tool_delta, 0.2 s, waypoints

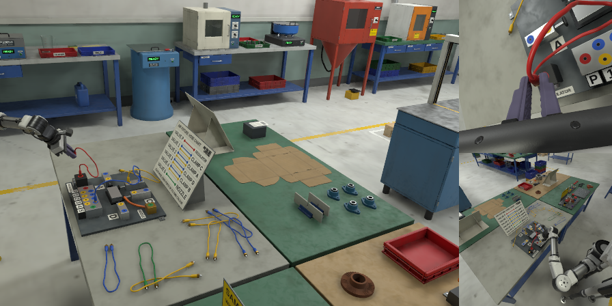R -662 797 1605, 38 79 49, 31 39 -87, 13. Base. Camera 1003, 2 43 90, 100 -5 0

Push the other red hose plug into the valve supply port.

R503519499495503482488 B500500500
